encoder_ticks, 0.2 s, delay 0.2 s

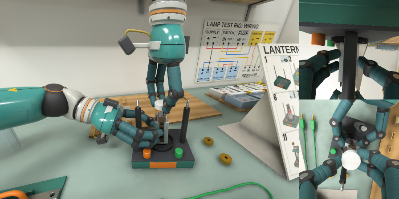R joints 110 54 -102 109 105 -67 66, 417 -118 964, 0 0 -100, 100 8 0, 20, tips 0 -17 145, 12 21 146, -12 19 146. L joints 60 30 -63 75 -47 52 5, 424 -103 890, -25 -91 -34, 96 -27 0, 25, tips 0 21 145, 12 -21 146, -12 -21 146. Torso joints 487. Base. Head -16 24. Camera 197 -25 1079, 88 -25 -41, -27 -96 0
3301,2661,888,3284,3241,1288,2800,20,0,-17,145,12,21,146,-12,19,146,2733,2389,1332,2898,1511,2637,2102,25,0,21,145,12,-21,146,-12,-21,146,487,0,0,2048,1867,2321

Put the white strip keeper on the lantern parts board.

3319,2677,905,3277,3268,1259,2781,5,0,0,138,12,6,141,-12,5,141,2732,2389,1331,2899,1510,2636,2102,10,0,-5,133,12,0,138,-12,0,138,487,0,0,2048,1868,2321
